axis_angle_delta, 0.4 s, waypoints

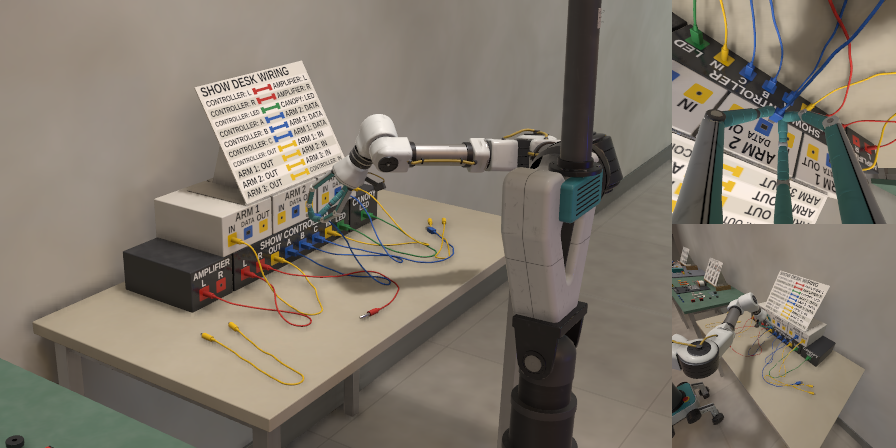R 741 -279 138, 59 5 -81, -8 100 1, 7, tips 0 -22 198, 1 2 198, -6 1 200. Base. Camera -568 1484 940, 54 -76 -35, -81 -58 1

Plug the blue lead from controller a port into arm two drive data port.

position: 0.2 0.1 0.0; rotation: -0.76 -0.56 -0.33 0.4; gripper: 2.6; thumb: 0.0 1.9 -0.5; index: -2.4 -1.5 -1.3; middle: 2.9 -1.5 -1.5
base: 0.0 0.0 0.0
